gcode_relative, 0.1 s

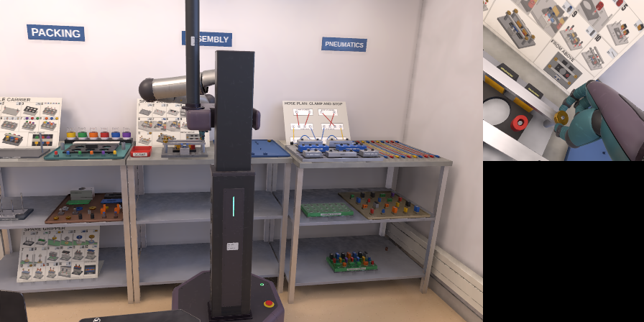R 490 93 83, -1 0 -100, 100 9 -1, 8, tips 13 33 123, 18 67 124, 6 45 63, -10 43 56, -22 42 51. Base. Camera -1489 188 472, 96 -15 -25, -15 -99 3

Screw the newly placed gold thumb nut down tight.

G91 G1 X1.1 Y-0.4 Z0.0 A-0.1 B0.0 C-0.4 S0.0
M100 (thumb) 1.5 7.0 -4.0
M100 (index) 1.8 -7.1 -3.7
